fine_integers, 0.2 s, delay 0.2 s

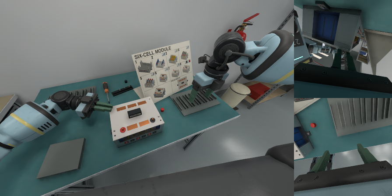R 450 -291 160, 0 0 -100, 21 -98 0, 80. L 493 123 104, -23 -96 -17, 97 -23 -1, 10. Base. Head -9 47. Camera 185 -12 478, 67 -10 -73, -15 -99 0
44956,-29114,16011,31225,3287,-28,8000,49317,12266,10350,15080,12084,-12875,1024,0,0,0,-1514,8206

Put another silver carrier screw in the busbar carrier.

44964,-29151,16001,31227,3287,-30,8000,49317,12263,10652,15085,12085,-12867,2281,10,-1,-1,-1514,8206
